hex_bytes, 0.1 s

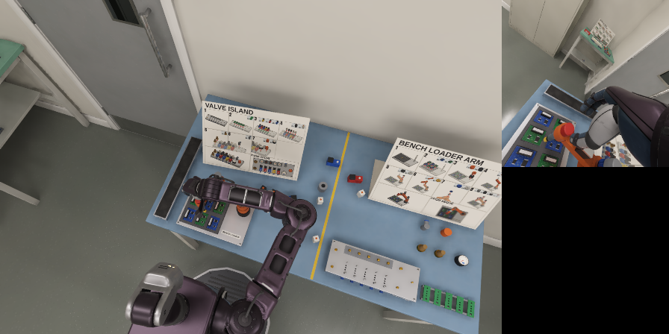R -230 1037 356, -1 100 0, -85 -1 53, 40, tips 13 13 105, 20 66 105, 5 66 105, -8 34 55, -18 33 49. Base. Camera 2076, -3 91 41, 100 3 0

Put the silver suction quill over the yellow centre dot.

82F767750800800800805800800800800800800800800800800800800800800800800800800
